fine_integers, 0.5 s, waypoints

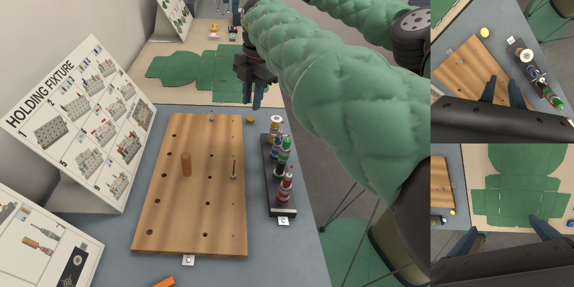R 528 -612 273, 0 0 -100, 0 -100 0, 110. L 575 -205 140, 0 0 -100, -42 91 0, 26. Base. Camera 798 336 516, -17 -72 -67, -98 22 1
52801,-61240,27321,-31397,2,43,11000,57501,-20505,14021,6741,-30676,4,2634,0,0,0

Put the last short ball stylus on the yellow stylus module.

52808,-61220,27321,-31389,-1,45,11000,60387,-25123,12038,20957,-23433,41,2634,3,-3,-4
